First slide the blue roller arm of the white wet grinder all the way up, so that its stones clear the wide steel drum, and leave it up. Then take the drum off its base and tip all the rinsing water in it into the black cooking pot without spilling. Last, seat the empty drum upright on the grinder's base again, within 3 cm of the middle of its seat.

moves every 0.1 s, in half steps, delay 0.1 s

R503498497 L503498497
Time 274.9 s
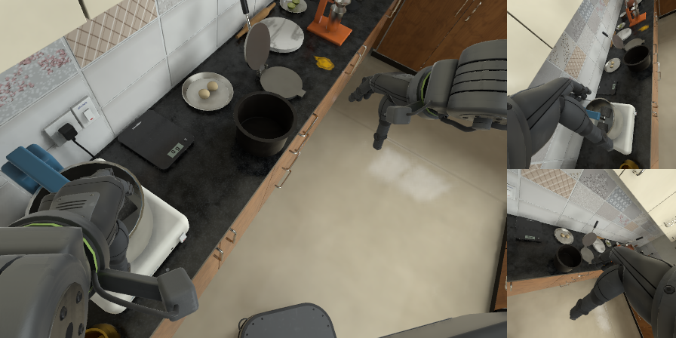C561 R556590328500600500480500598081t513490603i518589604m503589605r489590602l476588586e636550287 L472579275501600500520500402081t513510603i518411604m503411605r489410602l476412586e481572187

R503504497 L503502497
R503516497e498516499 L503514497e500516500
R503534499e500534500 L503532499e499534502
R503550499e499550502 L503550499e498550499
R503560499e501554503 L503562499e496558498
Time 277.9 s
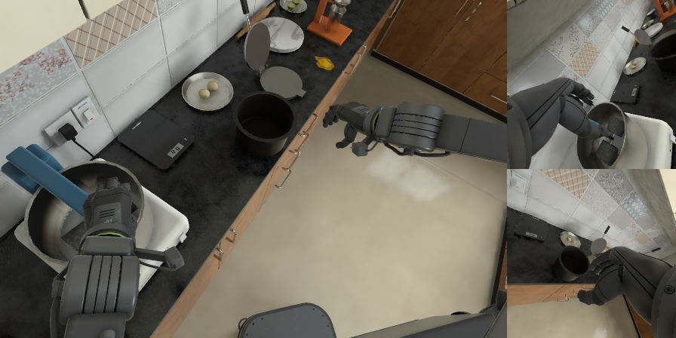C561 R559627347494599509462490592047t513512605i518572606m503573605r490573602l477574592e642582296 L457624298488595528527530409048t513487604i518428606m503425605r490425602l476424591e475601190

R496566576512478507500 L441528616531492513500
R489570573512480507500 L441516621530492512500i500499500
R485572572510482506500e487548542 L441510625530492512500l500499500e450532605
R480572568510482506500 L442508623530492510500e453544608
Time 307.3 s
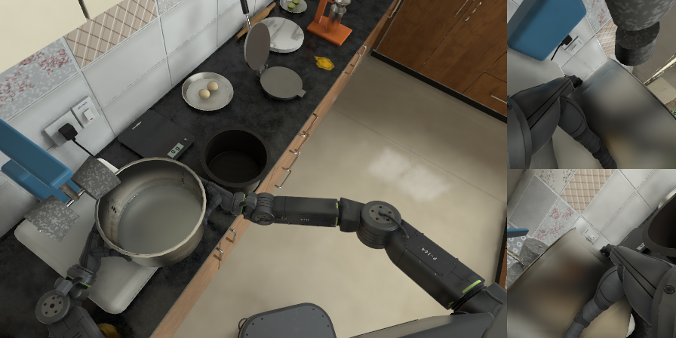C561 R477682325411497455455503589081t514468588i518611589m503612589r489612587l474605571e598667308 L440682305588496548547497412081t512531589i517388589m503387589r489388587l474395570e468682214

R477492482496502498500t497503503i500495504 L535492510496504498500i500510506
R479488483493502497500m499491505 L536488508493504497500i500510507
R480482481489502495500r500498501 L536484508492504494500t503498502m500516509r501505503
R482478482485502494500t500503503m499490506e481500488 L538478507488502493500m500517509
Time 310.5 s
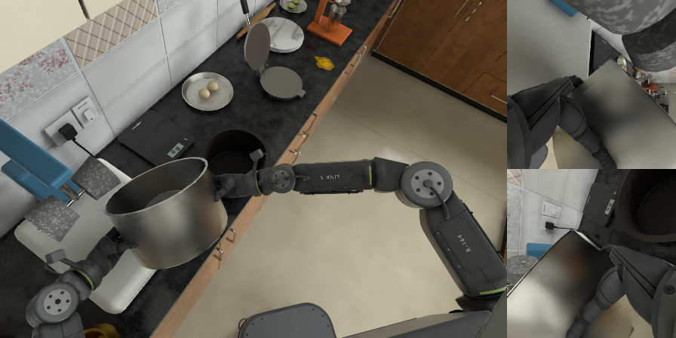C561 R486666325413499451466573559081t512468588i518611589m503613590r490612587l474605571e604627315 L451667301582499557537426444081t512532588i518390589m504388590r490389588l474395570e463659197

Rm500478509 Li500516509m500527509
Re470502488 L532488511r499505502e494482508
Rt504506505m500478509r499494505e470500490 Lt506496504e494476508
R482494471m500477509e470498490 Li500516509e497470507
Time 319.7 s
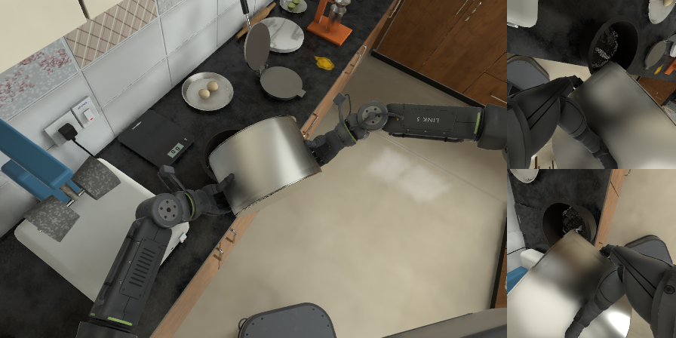C561 R543653348409513460507598517081t513469589i518610590m504612590r489611588l474605571e641593322 L505658328587492548498401487081t513531589i518390590m504389590r489389588l474395570e460629228

R474486489486498498500 L525482513493500491500
R474486489486498498500t501509506r500497502 L525482513493500491500
R472486488485500500500m499471509 L524482514493500491500r500501501
R472486488487500501500 L524482514493500491500
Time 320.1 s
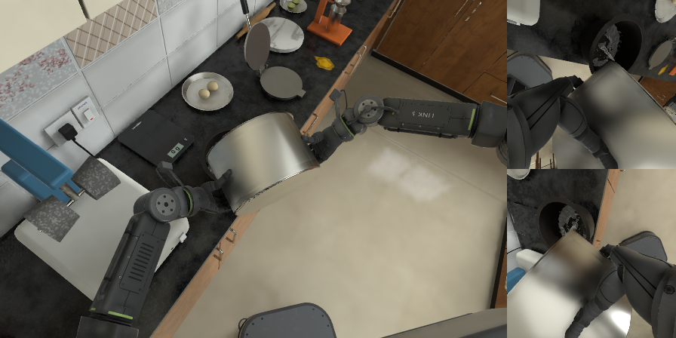C561 R542652349410514459510599511081t513469589i518610590m504612590r490611588l474605571e638594322 L504657330587492548496400492081t513531589i518390590m504389590r489389588l474395570e460630230

R472486490487500501500 L524484514491500490500m500527509
R472486490486500498500 L524482514491500490500t500491506
R473484493484500498500 L524480516490500487500r500501501
R472482495483500499500i499488507 L521478517489500489500
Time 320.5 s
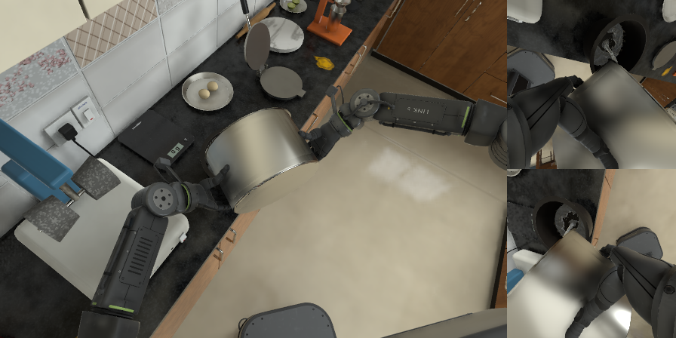C561 R542652351410514458513599506081t513469589i518610590m504612590r490611587l474605571e635594322 L504657331587492549493400497081t514531589i518390590m504389590r489389588l474395570e460631232

R472482495483500499500 L520476519489500489500i499512507
R472482495483500499500r499497503 L522476520489500489500
R473482493483500499500t501509507 L522476520489500489500t499491506
R473482493483500499500 L523474518489500489500
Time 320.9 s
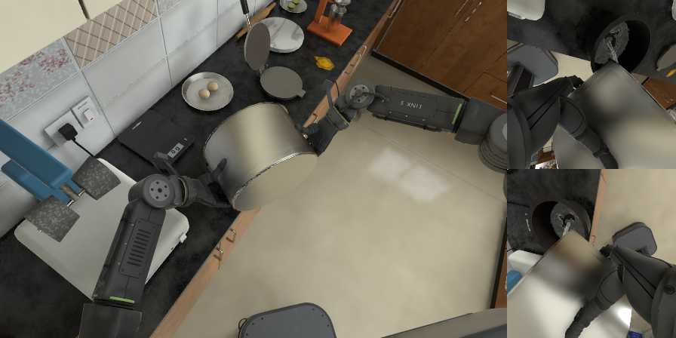C561 R540651353411515457517599499081t513469589i518610590m504611590r490611588l474605571e630596322 L503656333587493550489401504081t514531588i518390590m504389590r490389588l474395570e461631235

R473482491483500499500t500510507i498488507 L522476516491500490500m499528509
R474482489485500500500r499496502 L524478516494500489500i498512507
R476484486 L524480514495500491500
Lt500491507
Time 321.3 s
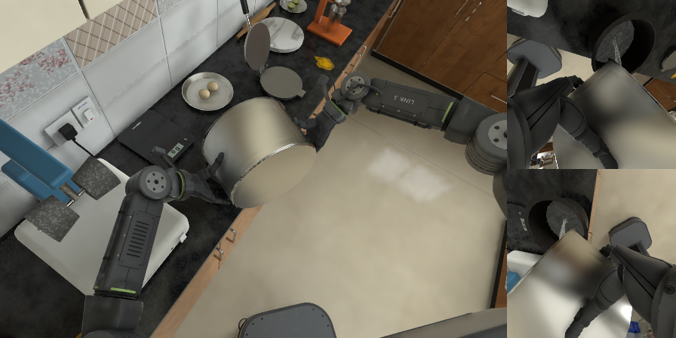C561 R539650356411515456520598492081t513469589i518610590m504611590r490611588l474605571e624598322 L502654335586493550485402512081t514531588i518390590m504389591r490389588l474395570e462632239

hold
Rt499510507 Li498511507
Lt500491506
hold
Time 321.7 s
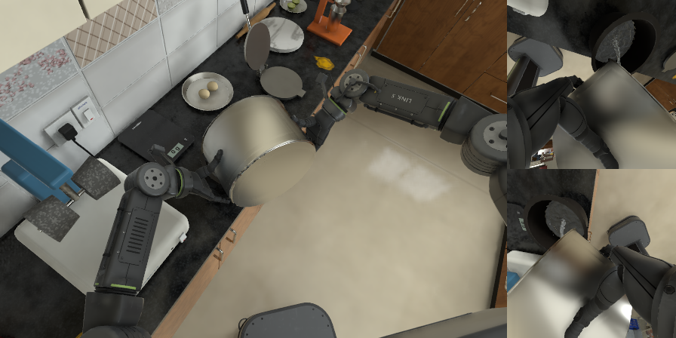C561 R539649356411515456521597491081t514469589i518610590m503611590r489611588l474605571e624598322 L502654335586493550485402513081t514531589i518390590m504389591r490389588l474395570e462632239

Lm499528508
Rt498510507r500497502 Li498511506
Ri499488507 Lr500501500
hold
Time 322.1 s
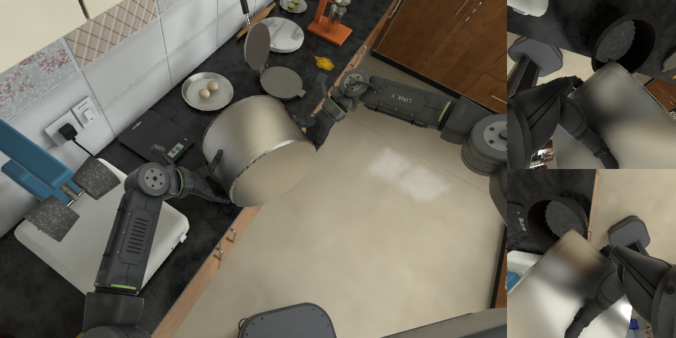C561 R539649356411515456521597491081t514469589i517610590m503611590r489611588l474605571e623598322 L502654335586493550485402513081t514532588i518390590m504389590r490389588l474395570e462632239

Lm498528508
Lt500491507
Rt498510507
hold
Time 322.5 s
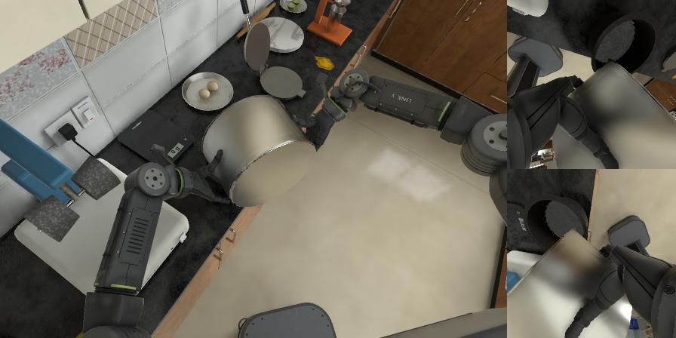C561 R539649356411515456521597491081t513469589i518610590m503611590r489611588l474605571e623598322 L502654335586493550485402513081t514532588i517390590m503389590r490389587l474395570e462632239

Lm499527509
hold
Rt497510507 Li499510506
hold
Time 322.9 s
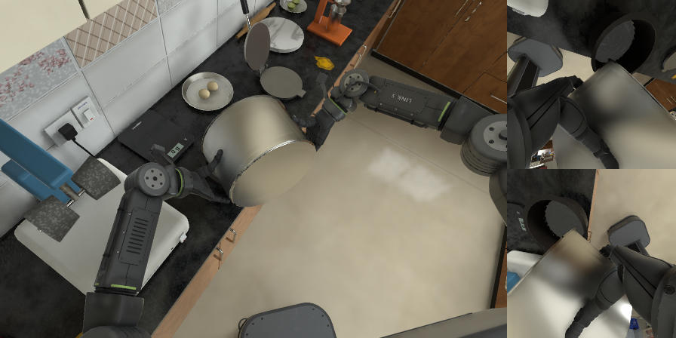C561 R539649356411515456521597490081t513469589i518610590m503611590r489611588l474605571e623598322 L502654335586493550485402513081t514531589i517390590m503389590r490389587l474395570e462632239

hold
hold
hold
Lr500500501
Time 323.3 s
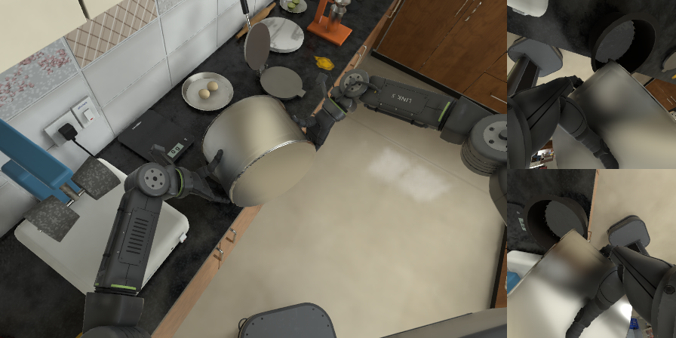C561 R539649356411515456521597490081t513469589i518610590m503611590r489611588l474605571e623598322 L502654335586493550485402512081t514531589i518390590m504389590r490389587l474395570e462632239

Rt498510506 Lm498527509
Rr500498503
Rt499510506
Rt499510507 Lt500490506
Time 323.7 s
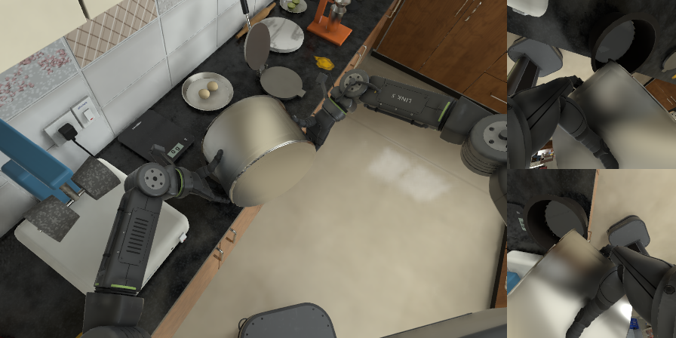C561 R539649356411515456521597490081t513469588i518610590m503611590r489611588l474605571e623598322 L502654335586493550485402512081t514531589i518390590m504389590r490389588l474395570e462632239

Rt500509507r500497502 Li499509505
hold
Rt500509507
Rr500496501 Lt501490507
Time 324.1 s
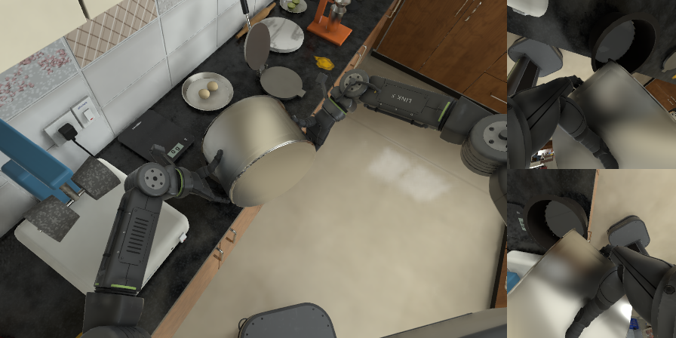C561 R539649356411515456521597490081t513469589i518610590m503611590r490612588l474605571e623598322 L502654335586493550485402513081t514532588i518390590m503389590r490389588l474395570e462632239

Lr500501500
Lt502490507
hold
hold
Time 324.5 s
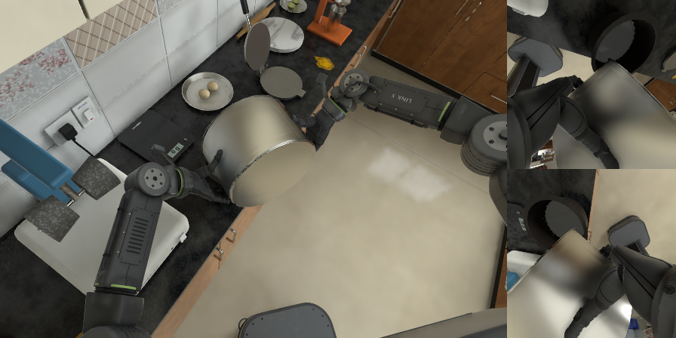C561 R539649356411515456521597491081t514469589i518610590m503611590r490610587l474605571e623598322 L502654335586493550485402513081t515532588i518390590m503389590r490389588l474395570e462632239

hold
Rr500498502
hold
hold
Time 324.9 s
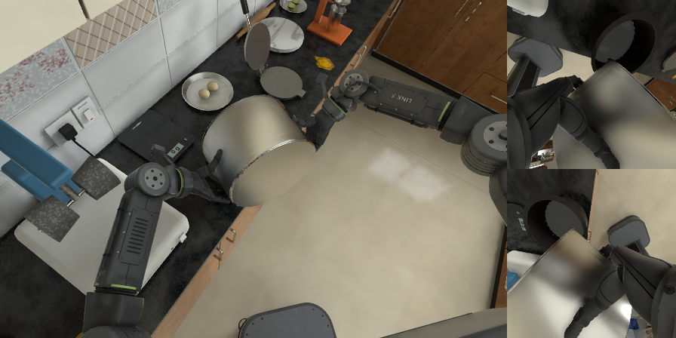C561 R539649356411515456521597490081t514469589i518610590m503611590r490611587l474605571e623598322 L502654335586493550485402513081t516532588i518390590m503389590r490389587l474395570e462632239

hold
Rr500498502 Lt501490508i499508506
L528486505
R480492474498500506500t498509506 L529488503504500495500
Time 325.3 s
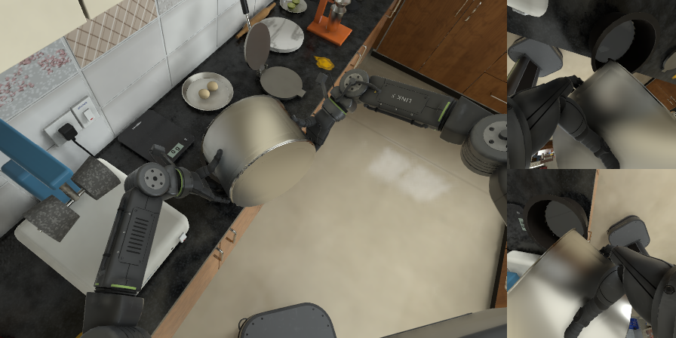C561 R539649356411515456521597490081t514469589i518610590m503611590r490611588l474605571e623598322 L502654335586493550485402513081t516532588i518390590m503389590r490389587l474395570e462632239

R482492471501500507500 L532490502508500497500t499490507
R484496465506500511500 L534492497512500498500
R486498460510502513500i499487507 L538494492514500502500t498490507
R491500455515502515500 L540496486520500504500r500501501
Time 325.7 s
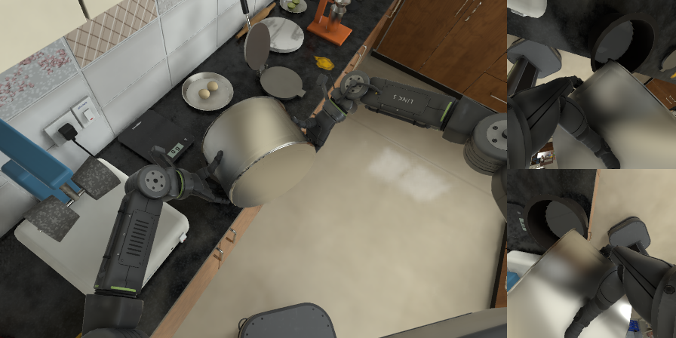C561 R539650355411515456520598493081t514469589i518610590m503611590r490611588l474605571e625597322 L502655335586493550486401510081t515531589i518390590m503389590r490389587l474395570e462632238

R493502449519500517500 L542498483524500506500t499490507
R494502446522500520500 L543498481527500507500i499509505
R494502446524500521500 L543496479531500509500t499490507
R494500446526500522500 L543494479533500509500r500501501
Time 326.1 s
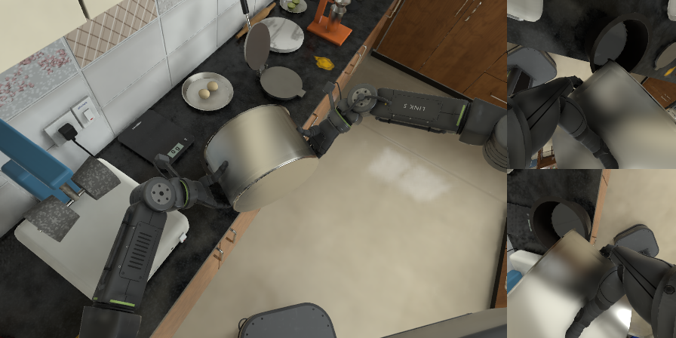C561 R542652351410514459513599506081t513469589i518610589m503611590r490611588l474605571e637594322 L504657331587492549493400496081t513531589i517390590m503389590r489389588l474395570e460631231

R494500446528498520500r500497502 L543494479532500511500m499528509
R494502446528498520500t501509507i500488508 L543494479532502511500t501490507
R494502448528498520500t502509507 L543496481534502512500t502490507
R491504449528498520500t503509507 L543496481535502510500t503490507i500510506m500528509
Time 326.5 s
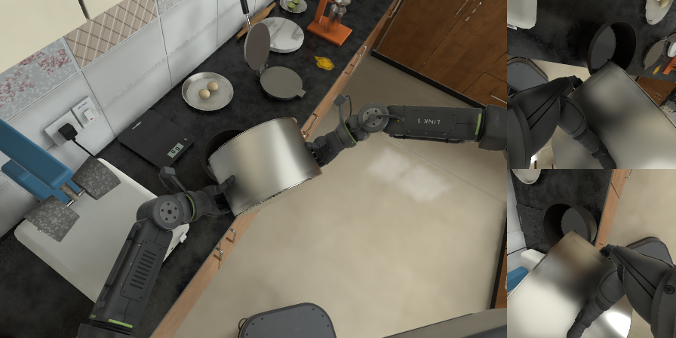C561 R544654345409513461504597524081t511469589i518610590m503611590r489611588l474605571e646594322 L506658327588492547503402478081t511531589i517390589m502388590r489388587l474395570e459628225

R488504450528498520500 L540496482535500510500i501510506
R484502450528498522500 L536492482534500512500t504490507
R473500450528496522500t504509506 L526490478532500511500t505490507r501502501
R452498450520494519500 L506484476526498511500m501528509
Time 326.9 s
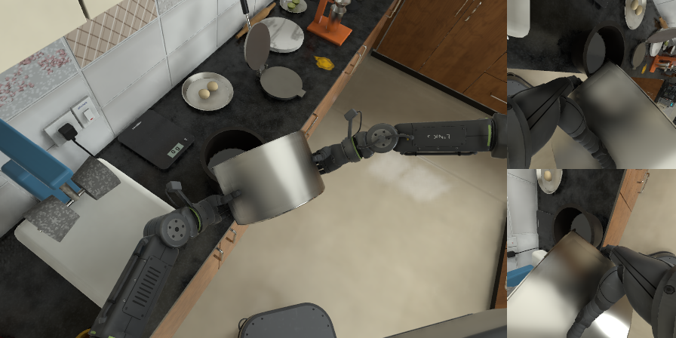C561 R546656342408512463496592539081t511469589i518610590m503612590r489611588l474605571e650594321 L508660323589492545511408463081t511531589i516390589m502388590r489388587l474395570e459627220

R428496450512492518500 L484482472517496507500t505490507i502510506
R410494452505492515500t505509507i500487507 L464478472509496504500t506490507i502510507m502528509
R400490454499492513500 L456478471504496502500
R397488455495490511500r501497502 L455476473502496501500
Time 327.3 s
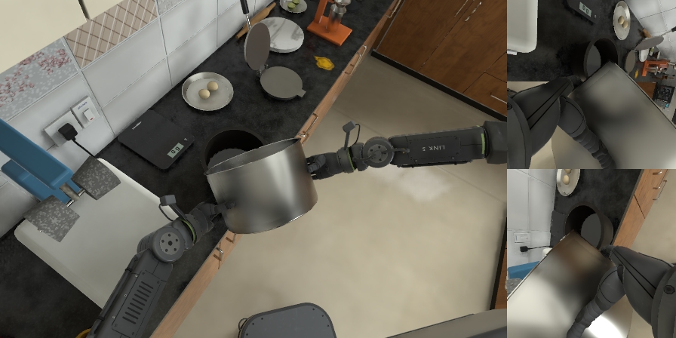C561 R540656337408508462487586549081t512469588i517610590m503611590r489611588l474605571e647597322 L502659319588494547519413454081t512531588i517390589m502388590r490389587l474395570e457620215

R397488457494490510500 L458478472500494500500i502511507r500502502e500474474
R397492455494490510500m501471509 L461480469499494502500m502528509e508500466
R397492455494490510500t505510507i501487508 L462480467499494502500
R397494455495490511500 L462482467501496503500
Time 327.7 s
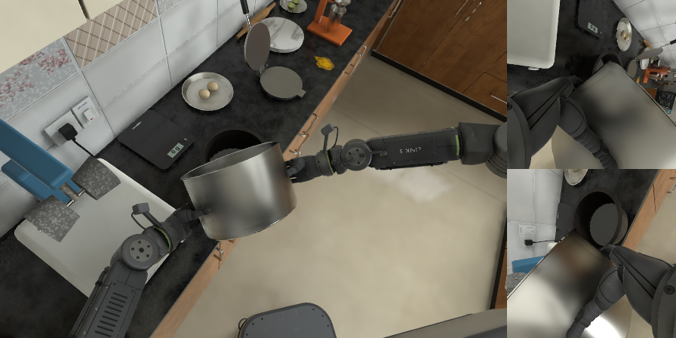C561 R525657334409505458482586548081t512469589i517610589m503612590r489611587l474605571e634602323 L488659314586498551524414456081t513532588i518390590m503389590r490389588l474395570e458617206

R398496458495490511500r501496502 L460482472502496501500
R400498458498492510500e408542488 L459488479504498502500r499502501
R402500459499492508500e410536482 L457490484506500500500
R403500457501494509500e407534479 L458494487508500501500
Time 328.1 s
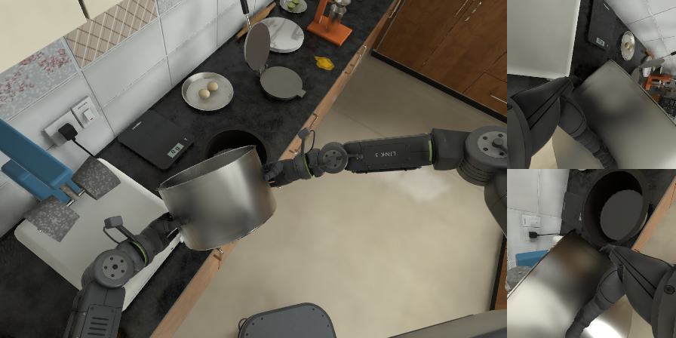C561 R514658331411502454478586547081t513469588i518610590m503611590r490611587l474605571e626607322 L477659309584500554528414457081t513531588i518389589m503389590r490389588l474395570e461620201

R406502456504496510500 L460496488511500500500t504489508
R409502453506496511500 L464496487513502501500
R414502456510496513500 L468496489516502502500e504520506
R421502456512496512500m501472509r500497503e428550466 L474498489517502505500i501512507
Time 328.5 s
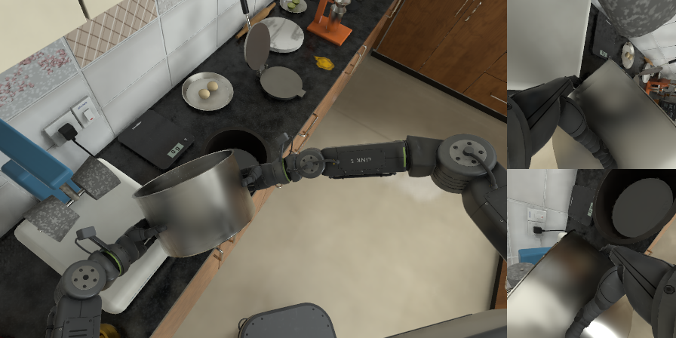C561 R501660329412501453474583549081t513468588i518610590m503611590r490611587l474605571e615612320 L465661305583501556531417455081t513531589i518389589m503389590r490389588l474395570e463624199

R429500457512496512500e437552465 L479498493519504506500
R436500460511496511500 L485498494519504506500
R443500461509496510500i500489507 L493498497518504503500
R450502464507498509500r500497502 L500500500513504501500
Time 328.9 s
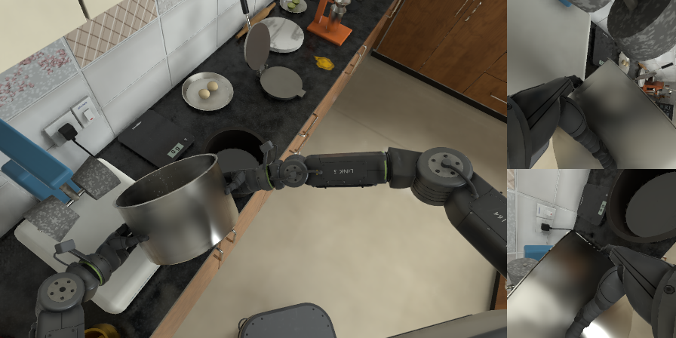C561 R492662326412500452470577556081t513468588i518609590m503611590r490611588l474605571e608619316 L456663302583501556536422448081t512531589i518389589m503388590r489389587l474395570e464628199

R458504465e456542466 L507502503509504499500r500502502
R466504468 L514500508
R471502471i501489506 L518500508i502513508m502528510
Rt505511508r501498502
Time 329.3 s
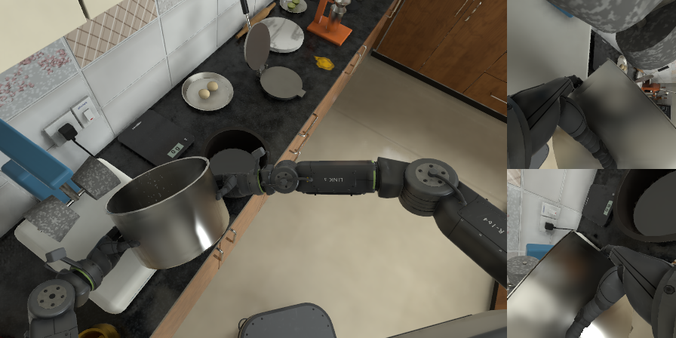C561 R487665325412500452468574559081t513468588i518609590m503611590r489611588l474605571e604625313 L452666301582501557538426445081t512531589i517389589m503389590r489389588l474395570e465630199

R479492472m501473509
Ri500490506 Lm503528509
Lt505489507r500503501
Rt504511508r500498501
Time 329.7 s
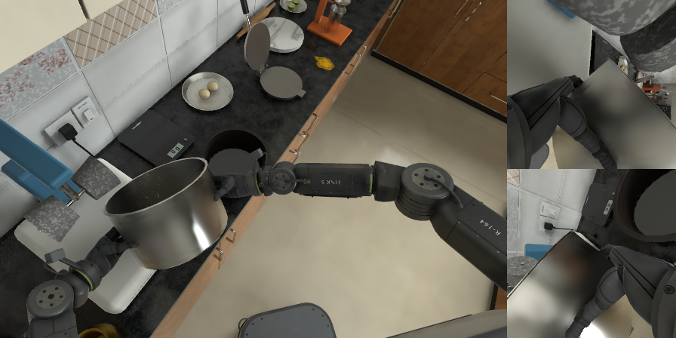C561 R486666325412500452468574559081t513468588i518609590m504611591r490611588l474605571e603627312 L451667301582501557538426445081t512531589i518389589m503388590r489389588l474395570e465631200

Lr500503501
Ri500491505
Rr499498501
Li501513509
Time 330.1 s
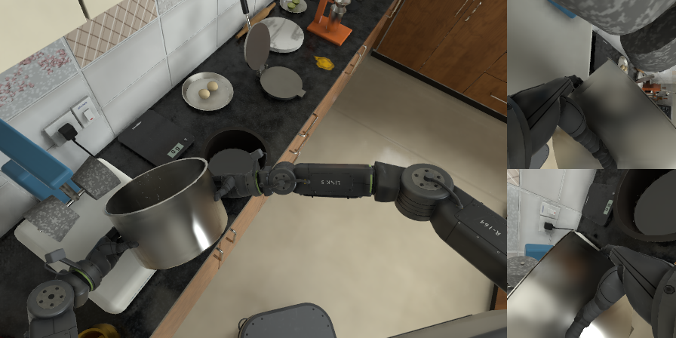C561 R486666325412500452468574559081t513468588i518609590m504611591r490611588l474605571e603627311 L451667301582501557539426445081t512531588i518389589m503388590r489390587l474395570e465631200

Lm502527510r500502502
Ri500492505 Li501514509
Rm501474509
R481486473t505512508e477510488 L528484510e496508509
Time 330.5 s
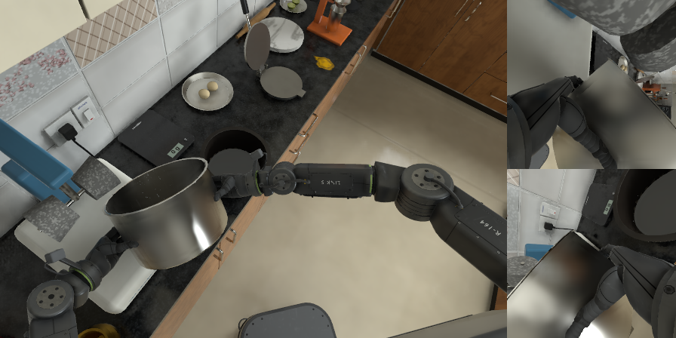C561 R486666325412500452468574559081t513468588i518609590m504611590r490611588l474605571e603627311 L451667301582501557539426445081t512531589i518389590m503388590r489389587l474395570e465631200

Re478510491 Lr500502502e494512508
Rt505512509i500492505e478510495 Li501515508e493516506
Ri500493505e477508497 Le494518504
Re478506500 Le494524504
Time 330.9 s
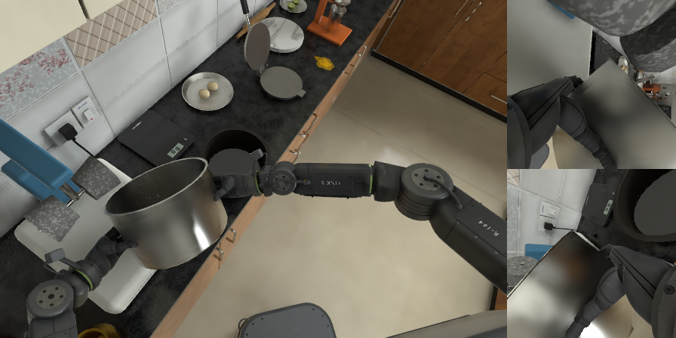C561 R486666325412500452468574559081t513468588i518609590m504611590r490611588l474605571e603627312 L451667301582501557539426445081t512531589i518389590m503388590r489389588l474395570e464632200

Re478506500 L531482509e495526502
R482486471e478508500 Lm502527509e493530501
Rt504512508m500474509e478508500 Le492534503
Ri499493504e478510500 Lr501501501e492536503
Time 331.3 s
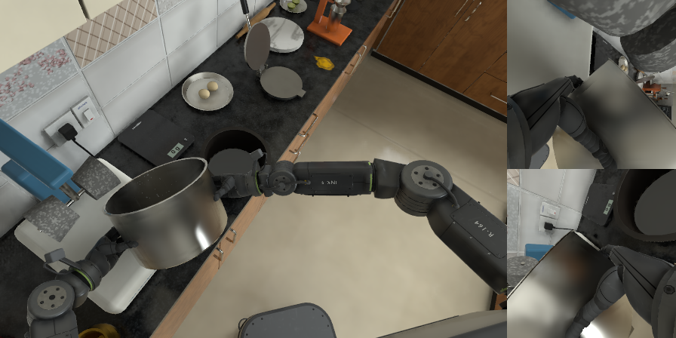C561 R486666325412500452467574559081t513469589i518610590m504611590r490611588l474605571e604628314 L451667301582501557539426446081t512531588i518390590m503389590r489389588l474395570e464636198

Re479510498 Lm502528509e492538503
Re477512497 Le493540506
Re478514495 Li500515508r500502501e492540508
Re479516493 Le492540508
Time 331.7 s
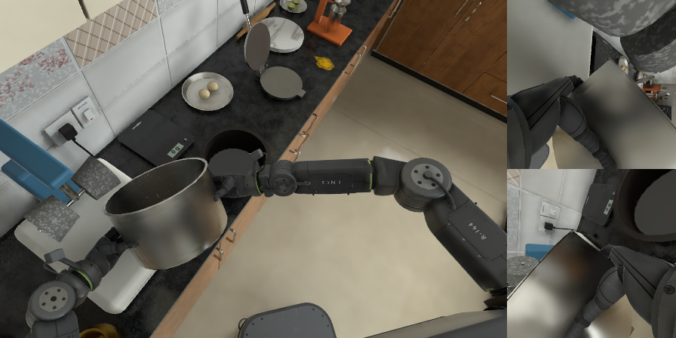C561 R486666325412500452468574559081t512469588i517610590m503611590r489611588l474605571e604628316 L451667301582501557539426446081t512531588i518390590m504389590r490389588l474395570e464643197

R483486473e479518493 Le492540510
Rt505512509e480520492 Le492540510
Ri501493505e480520492 Le491538511
Rm502474510e478522491 Le491536511
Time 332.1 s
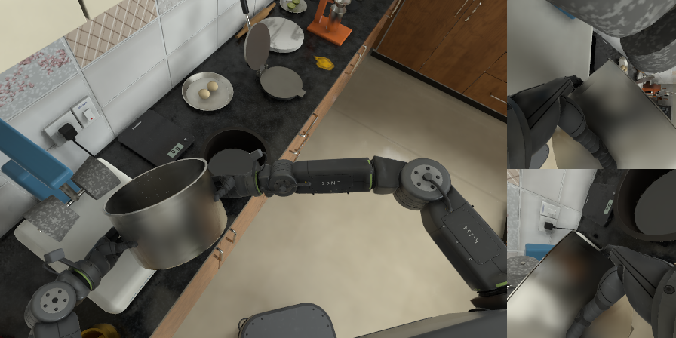C561 R486666325412500452468574559081t512469589i517610590m503611590r489611588l474605571e605629317 L451667301582501557539426446081t512531588i518390589m503389590r490389588l474395570e463650196

Ri501494504r501498501e479522489 L531484509e491534511
R481488473e477522488 Le491530511
Re477520488 Le490524513
Rm501474509r500498502
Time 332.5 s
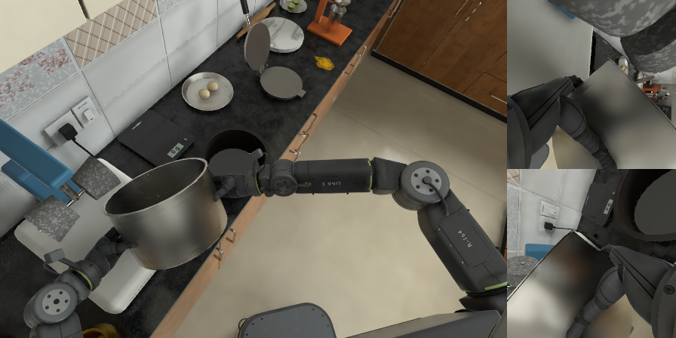C561 R486666325412500452468574559081t512469589i518610590m503611590r490611587l474605571e606631317 L451667301582501557539426446081t512531588i518390589m503389590r490389588l474395570e463657196

R483490473t506512508e476516490 L532484511e492512514
Re476516490 Le493508512
Rm501473509 L533486509r500501501
hold
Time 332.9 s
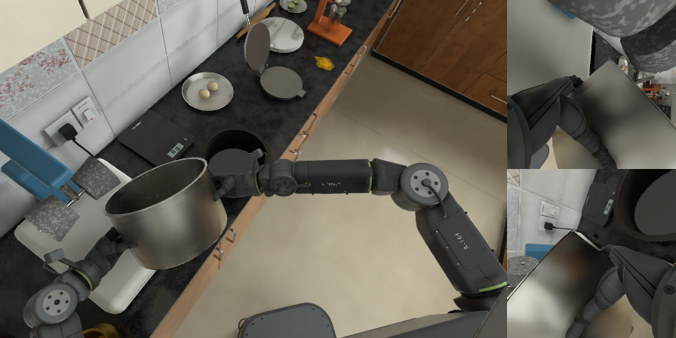C561 R486666325412500452468574559081t513469589i518610590m504611590r490611588l474605571e606633317 L451667301582501557539426446081t512531588i518390589m503389590r490389588l474395570e462661197

Li501515509
hold
Rt505513509
hold
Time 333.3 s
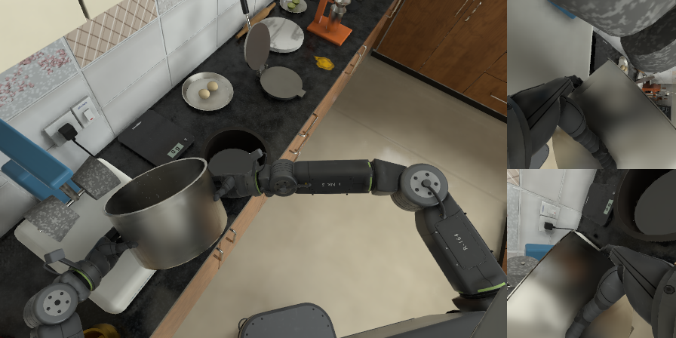C561 R486666325412500452468574559081t513469589i518610590m504611590r490611588l474605571e606633317 L451667301582501557539426446081t512531588i518390589m503389590r490389588l474395570e462661197

hold
hold
Lt505489508r499502501
hold
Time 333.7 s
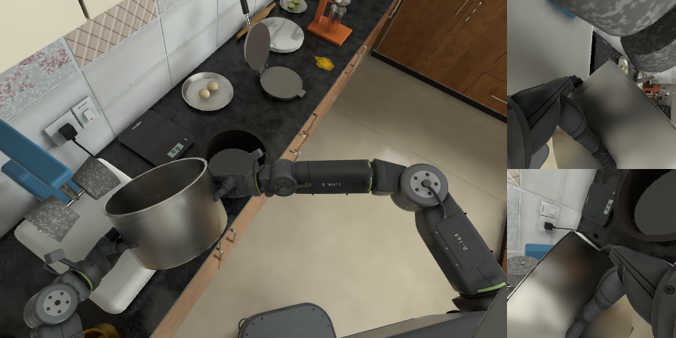C561 R486666325412500452468574559081t513469589i518610590m504611590r490611588l474605571e606633317 L451667301582500557539426445081t512531588i518390589m503389590r490389588l474395570e462661197

hold
Rr500497502 Lt506489508
hold
hold
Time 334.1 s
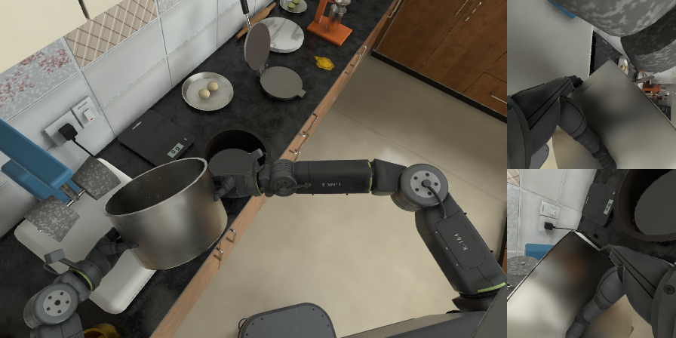C561 R486666325412500452468574559081t513469589i518610590m504611590r490611588l474605571e606633317 L451667301582500557538426445081t512531589i518390589m503389590r489389588l474395570e462661197

Lr500501501
hold
hold
Li500516509
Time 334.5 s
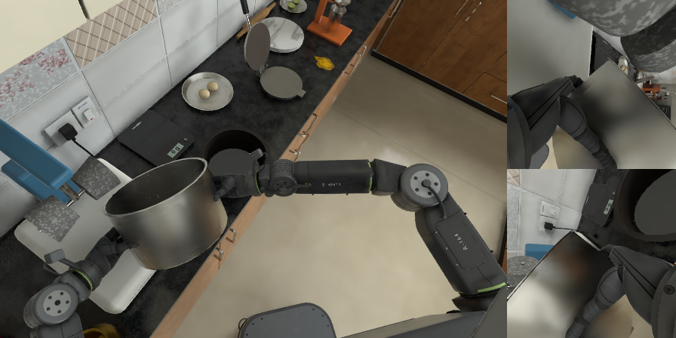C561 R486666325412500452468574559081t513469589i518610590m504611590r490611588l474605571e606633317 L451667301582500557539426445081t512531589i518390589m503389590r489389588l474395570e462661197

Rr499497502
hold
Ri500495503m500472509
Lr501502502
